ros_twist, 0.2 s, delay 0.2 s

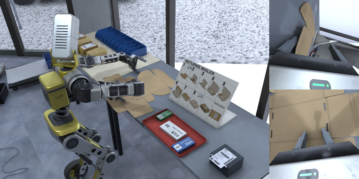R 351 -50 818, 65 0 -76, -1 -100 0, 50. L 676 143 867, 44 -86 -26, 11 -23 97, 110. Base. Camera -350 -1436 1948, 42 71 -57, 83 -55 -7

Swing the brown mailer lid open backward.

right_twist: {linear: {x: 0.000, y: 0.000, z: 0.000}, angular: {x: 0.00, y: 0.00, z: 0.00}}
right_gripper: {position: 0.050}
left_twist: {linear: {x: 0.000, y: 0.000, z: 0.000}, angular: {x: 0.00, y: 0.00, z: 0.00}}
left_gripper: {position: 0.110}
cmd_vel: {linear: {x: 0.000, y: 0.000}, angular: {z: 0.00}}
